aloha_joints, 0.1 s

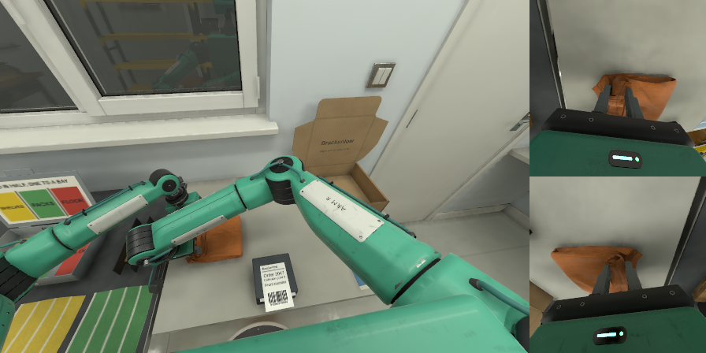R joints 80 -17 -107 84 -111 94 -77, 431 189 48, 28 -25 -93, 0 97 -26, 27. L joints 56 44 -67 100 79 -83 49, 560 189 50, -8 -26 -96, -1 -96 27, 27. Torso joints 630. Base. Camera 138 -10 646, 72 -11 -69, -15 -99 0
[0.971, 0.771, -1.164, 1.747, 1.380, -1.450, 0.852, 0.25, 1.393, -0.304, -1.864, 1.473, -1.933, 1.643, -1.335, 0.25, 0.630, 0.000, 0.000, 0.000]

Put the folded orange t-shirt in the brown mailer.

[0.996, 0.780, -1.147, 1.767, 1.406, -1.483, 0.866, 0.30, 1.424, -0.303, -1.833, 1.489, -1.905, 1.668, -1.337, 0.30, 0.631, 0.000, 0.000, 0.000]
